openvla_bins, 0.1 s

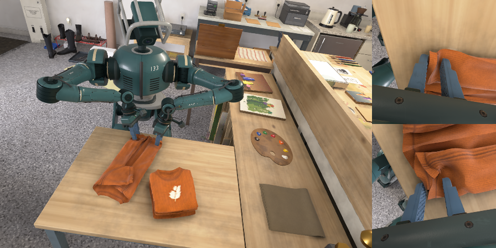R -248 56 1169, 14 88 45, -27 47 -84, 27. L -136 86 1154, -27 80 54, -27 47 -84, 20. Base. Camera 802, 12 -78 -61

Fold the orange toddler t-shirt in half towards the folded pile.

128 129 127 128 128 128 46 128 129 127 128 128 128 35 128 128 128
